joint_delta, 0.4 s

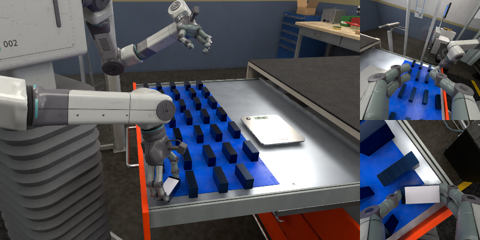R joints 69 13 -93 76 -122 68 -32, 524 66 25, 25 5 -97, 19 -98 0, 69, tips 0 -43 145, 12 44 147, -12 43 147. L joints -22 24 52 125 -85 81 -131, 387 419 319, 73 -57 -38, -55 -82 18, 38, tips 0 28 145, 12 -27 147, -12 -27 147. Torso joints 414. Camera 879 -396 514, -51 73 -45, 82 57 1

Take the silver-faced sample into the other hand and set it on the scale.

R519509510525512521507485t500532493i500474496m500474496 L476444492528465456522501t500500500i500500500m500500500
